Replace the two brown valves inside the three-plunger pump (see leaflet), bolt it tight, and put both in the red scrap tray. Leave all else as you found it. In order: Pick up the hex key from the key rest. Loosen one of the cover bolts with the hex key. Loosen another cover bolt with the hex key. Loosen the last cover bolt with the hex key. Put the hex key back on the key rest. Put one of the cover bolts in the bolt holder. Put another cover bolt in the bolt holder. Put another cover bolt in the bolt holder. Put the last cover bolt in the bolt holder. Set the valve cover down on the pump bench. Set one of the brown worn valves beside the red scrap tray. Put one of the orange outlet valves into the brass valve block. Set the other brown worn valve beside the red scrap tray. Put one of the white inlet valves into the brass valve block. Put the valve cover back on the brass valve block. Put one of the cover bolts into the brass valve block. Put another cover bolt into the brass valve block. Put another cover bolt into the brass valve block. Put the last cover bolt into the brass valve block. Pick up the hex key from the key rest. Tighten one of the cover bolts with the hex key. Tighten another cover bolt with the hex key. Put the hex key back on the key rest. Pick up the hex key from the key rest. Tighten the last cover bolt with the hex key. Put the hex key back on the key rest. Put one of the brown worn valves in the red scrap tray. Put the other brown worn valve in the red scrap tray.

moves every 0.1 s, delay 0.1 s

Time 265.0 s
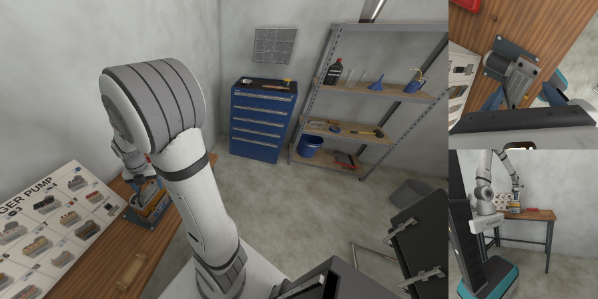C541 R421634342499600497596502529080e479522292 E449540

R528498506501488500500
R535499498501488500500
R537498487500487500500
R531499472500487499500
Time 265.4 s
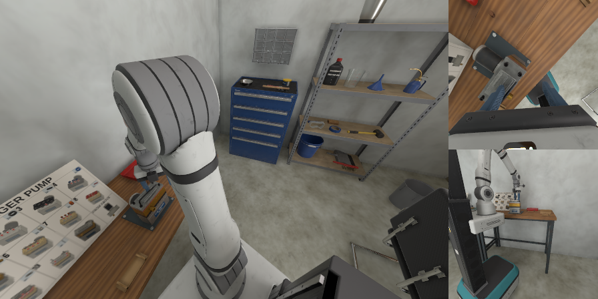C541 R433633342499600498590502544080e486520287 E449540

R521499459500488499500
R504499451500488500500
R487499451500488500500
R467500459500488500500
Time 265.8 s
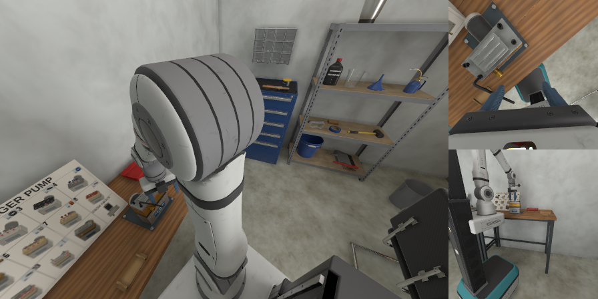C541 R439633326500600498580501559080e495519277 E449540

R453501470499488499500
R444502487499488500500
R442502505499488500500
R449502525499489501500
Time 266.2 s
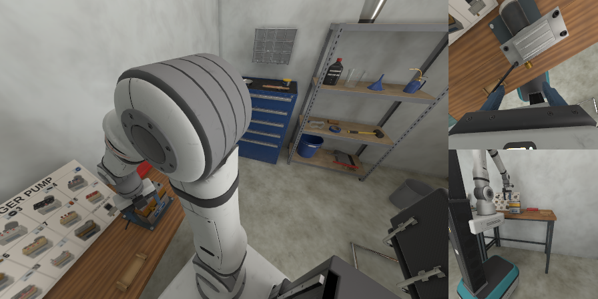C541 R421633316501600499569501572080e484520283 E449540

R460501541499489501500
R478500552500489501500
R495499557500489500500
R514499554500489500500
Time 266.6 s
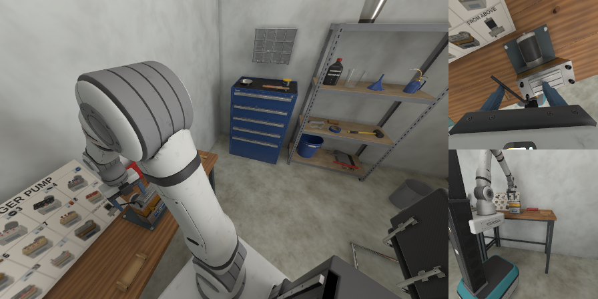C541 R408634333501600498557501582080e472524293 E449540

R528501547500490500500
R542502529501490501500
R549502510501490500500
R548501488501490500500
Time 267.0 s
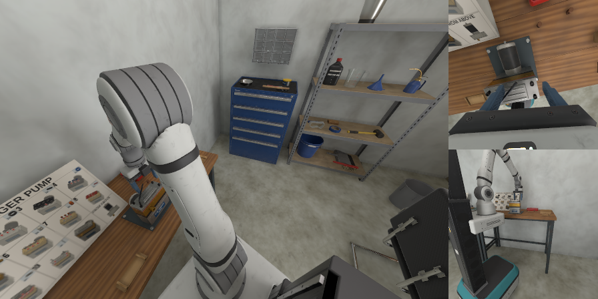C541 R420634348501600497544502590080e477523296 E449540

R542500471501490500500
R528500457501490500500
R514500450500490499500
R493501450500491499500
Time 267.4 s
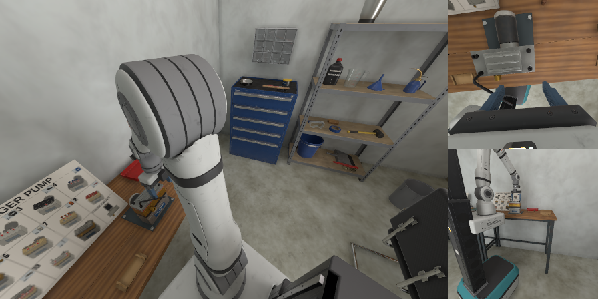C541 R434634336500600499531501595080e488520284 E449540

R475501456499492499500
R458500468499492500500
R448499482499492500500
R444499501499492500500
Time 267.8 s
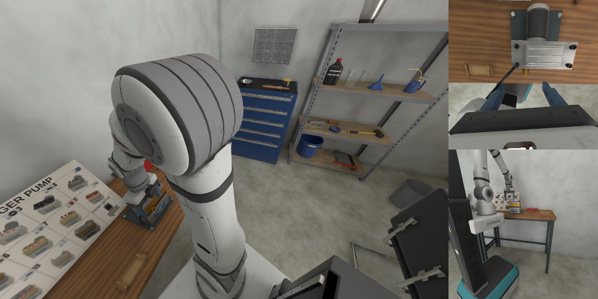C541 R424635320502600499520501598080e484520284 E449540

R447499518499492500500
R458500536500493501500
R472500546500494501500
R492499550500494501500
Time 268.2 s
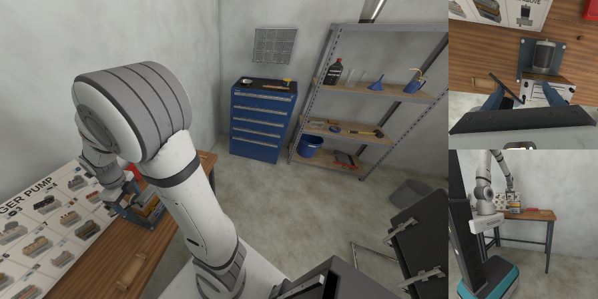C541 R405634329502600499509501600080e470524293 E449540

R509499548500494500500
R527500540500494500500
R538501529501495500500
R546501512501495500500
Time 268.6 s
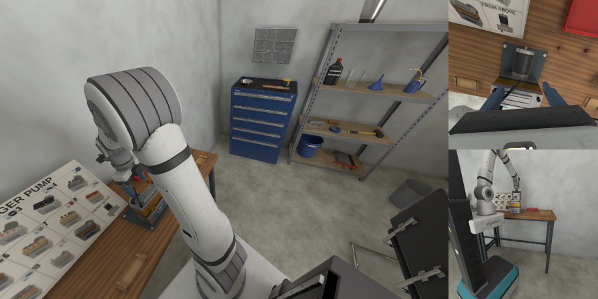C541 R412634348502600498500502600080e471525299 E449540

R548500494501496500500
R543499475500496500500
R532499461500496500500
R515499452
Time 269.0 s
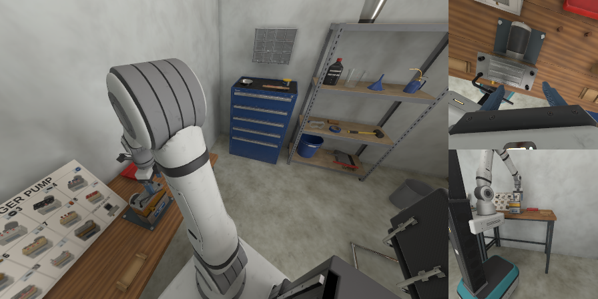C541 R428634343501600499495502600080e482521290 E449540

R499499450500498499500
R481499458500498499500
R469499469500498500500
R464499483
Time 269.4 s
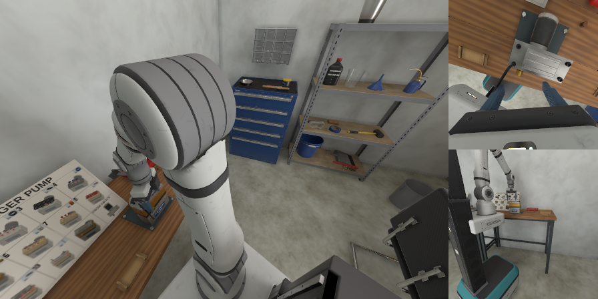C541 R426634325502600500491501600080e485520284 E449540

R466500493499500500500
R473500498499508500500
R479501498499516500500
R483500500500521501500
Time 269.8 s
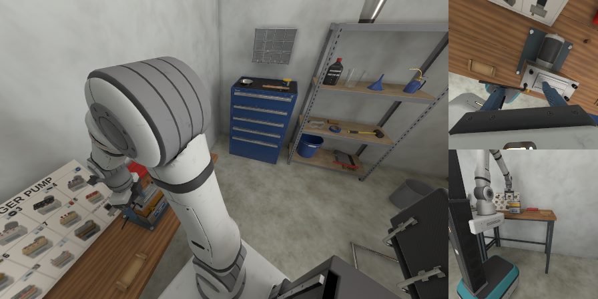C541 R413634321503600499500501600080e478521286 E449540

R483500504500522501500
R483500508500523501500
R483500511500523501500
R485500514500523501500
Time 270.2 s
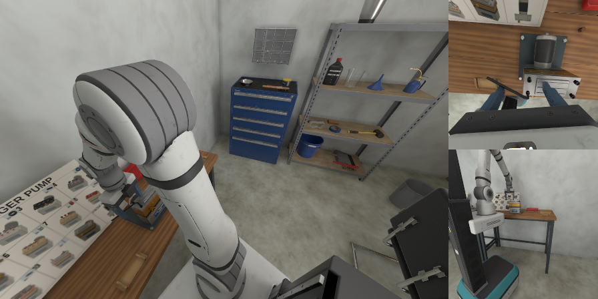C541 R408634323503600498525501597081e473522289 E449540

R486500518501523501500
R491500521501524501500
R496499524501524501500
R502499523501527502500
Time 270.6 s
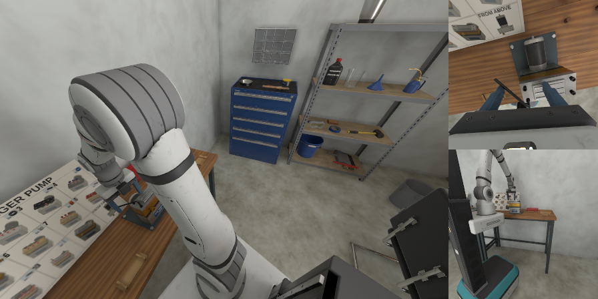C541 R405634329502600497553501585081e470524293 E449540

R505499521501529501500
R505499515501521501500
hold
R500499507502504501500
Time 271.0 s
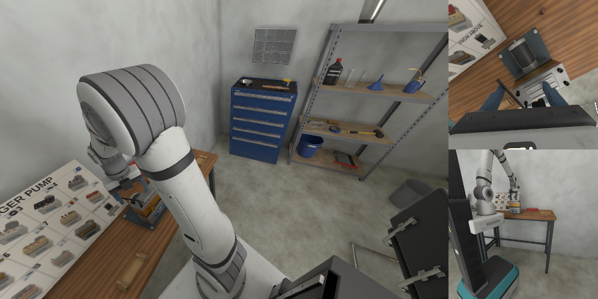C541 R407634334501600496575502567081e471524294 E449540

hold
hold
hold
R506500511501514500500
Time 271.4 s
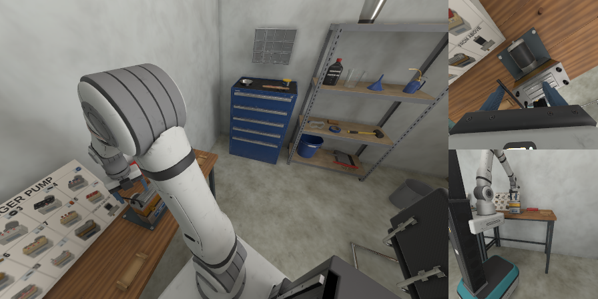C541 R407634334500600496575502566081e471524294 E449540

R513500516501526500500
R518501518502533500500
R519501515502531500500
R514501511501521499500
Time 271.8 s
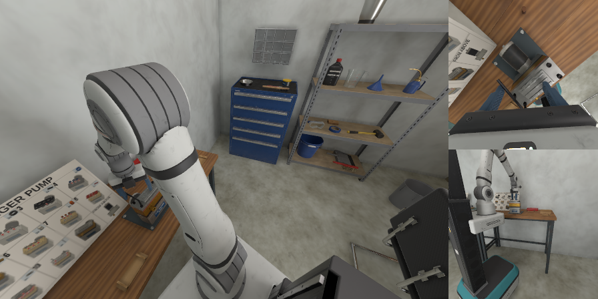C541 R411634338499600497592502540082e474523294 E449540

R509501509501511499500
hold
hold
hold
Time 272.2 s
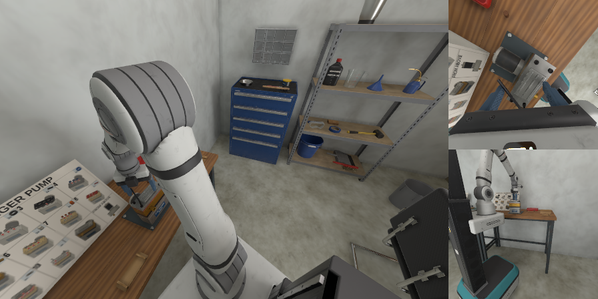C541 R413634339498600497596503529082e474523294 E449540

R511500507501511499500
R518499508501522499500
R526498506501533498500
R531497502501539498500
